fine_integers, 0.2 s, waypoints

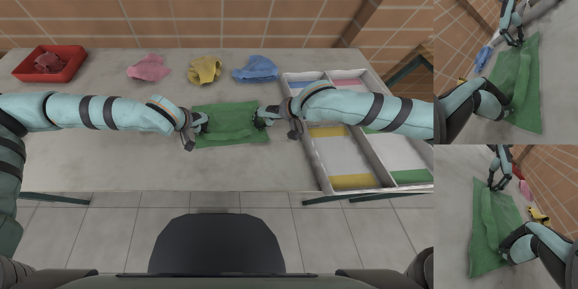R 484 -152 16, 0 0 -100, 62 79 0, 0, tips 13 39 102, 17 47 104, 4 46 104. L 462 51 15, 0 0 -100, -78 63 0, 0, tips 11 -35 103, 14 -46 105, 3 -44 104. Base. Head 0 49. Camera 193 0 446, 46 0 -89, 0 -100 0
48437,-15185,1622,10240,29696,-63,0,1275,3885,10163,1667,4663,10414,368,4562,10420,46162,5098,1495,13572,-28328,52,0,1107,-3497,10317,1389,-4625,10496,343,-4430,10426,0,0,0,3,8493

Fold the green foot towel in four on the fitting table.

48328,-15323,1275,10239,29694,-72,0,1475,4885,9763,1667,3663,10114,368,4262,10320,46052,5172,1155,13567,-28324,38,0,1407,-4997,9717,1689,-3425,9996,343,-4030,10226,-7,-24,0,-2,8494
